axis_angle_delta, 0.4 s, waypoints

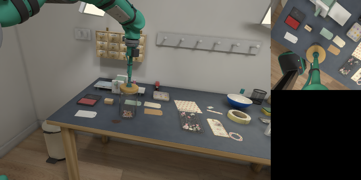R 398 -599 179, 0 0 -100, 0 -100 0, 0. Camera -168 -208 468, 72 -56 -41, -58 -81 8

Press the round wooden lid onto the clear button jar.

position: 0.0 -0.1 -0.4; rotation: 0.93 0.37 0.07 0.1; gripper: 4.0
